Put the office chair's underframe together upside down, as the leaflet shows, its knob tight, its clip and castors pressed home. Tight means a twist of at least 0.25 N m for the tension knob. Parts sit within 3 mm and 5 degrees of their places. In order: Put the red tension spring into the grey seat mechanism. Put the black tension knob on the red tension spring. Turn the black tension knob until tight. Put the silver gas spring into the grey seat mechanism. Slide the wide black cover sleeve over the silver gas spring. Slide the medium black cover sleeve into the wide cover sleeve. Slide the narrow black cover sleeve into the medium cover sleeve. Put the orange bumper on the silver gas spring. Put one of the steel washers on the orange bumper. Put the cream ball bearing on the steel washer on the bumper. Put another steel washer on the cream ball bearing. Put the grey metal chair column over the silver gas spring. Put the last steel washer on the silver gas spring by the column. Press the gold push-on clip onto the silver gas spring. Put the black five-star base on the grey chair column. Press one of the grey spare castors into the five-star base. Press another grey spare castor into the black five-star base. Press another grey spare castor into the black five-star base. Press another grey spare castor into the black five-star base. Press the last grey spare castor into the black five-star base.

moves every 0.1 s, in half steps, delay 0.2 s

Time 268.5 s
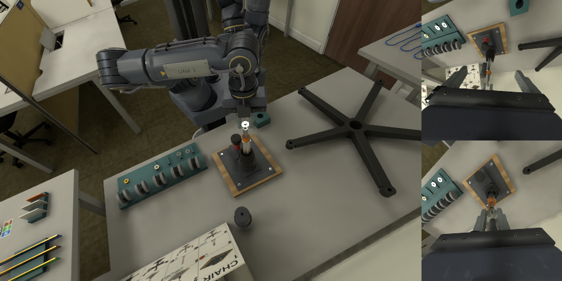C553 R503613345500600500599500489023e427558360 L504602394501585448600500503110e545531488

R500512502
R500510502e499510492
R500508502
R500506502
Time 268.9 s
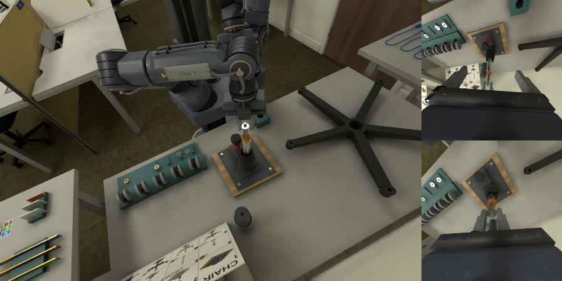C553 R504615345500600500599501489023e427559359 L504602394501585448600500503110e545531488

R500502502
hold
hold
hold
